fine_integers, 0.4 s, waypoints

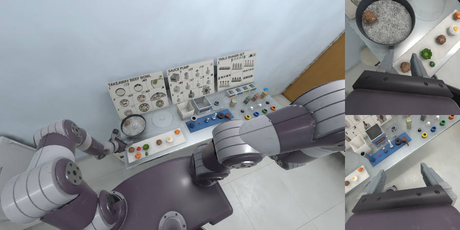R 102 -492 301, 58 -32 -75, -48 -88 1, 94. L 423 118 95, 40 -49 -78, -78 -63 -1, 46. Base. Camera 6 -29 884, 52 -22 -83, -38 -92 0
10173,-49158,30083,26938,-6781,10260,9400,42308,11840,9451,24542,-11810,8793,4623,0,0,0

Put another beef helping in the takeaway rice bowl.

10183,-49134,30094,26933,-6773,10268,9400,39312,12334,6634,25000,-10821,9098,4623,-4,1,1
